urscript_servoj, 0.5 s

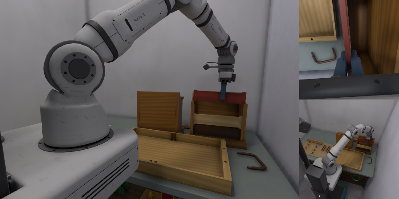R joints 27 46 73 2 62 55, 643 -293 243, 0 3 -100, 99 11 0, 7. Torso joints 610. Base. Camera -180 -320 343, 88 46 -15, 46 -89 -1
servoj([0.4757, 0.8003, 1.2715, 0.0322, 1.0852, 0.9665])
rq_move(238)
set_torso([0.610])
set_base([0.000, 0.000, 0.0000])

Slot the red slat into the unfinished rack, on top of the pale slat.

servoj([0.4735, 0.8010, 1.2773, 0.0130, 1.0671, 0.9769])
rq_move(255)
